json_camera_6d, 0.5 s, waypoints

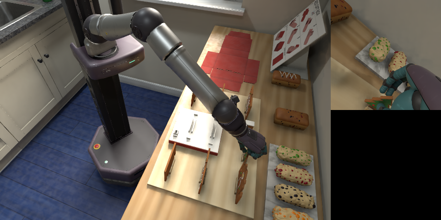R 309 153 798, 7 68 73, 95 18 -26, 18, tips 16 32 122, 23 65 124, 6 66 124, -10 40 65, -21 39 59. Base. Camera 1612, -1 -67 -74
{"arm": {"position": [0.309, 0.153, 0.798], "rotation": [0.305, -0.711, 0.633, 0.950, 0.177, -0.259], "gripper": 0.018, "thumb": [0.016, 0.032, 0.122], "index": [0.023, 0.065, 0.124], "middle": [0.006, 0.066, 0.124], "ring": [-0.010, 0.040, 0.065], "little": [-0.021, 0.039, 0.059]}, "base": [0.000, 0.000, 0.000]}

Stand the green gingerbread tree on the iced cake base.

{"arm": {"position": [0.309, 0.154, 0.799], "rotation": [0.306, -0.711, 0.634, 0.949, 0.176, -0.260], "gripper": 0.011, "thumb": [0.015, 0.033, 0.124], "index": [0.024, 0.058, 0.126], "middle": [0.006, 0.059, 0.125], "ring": [-0.010, 0.040, 0.067], "little": [-0.021, 0.039, 0.060]}, "base": [0.000, 0.000, 0.000]}
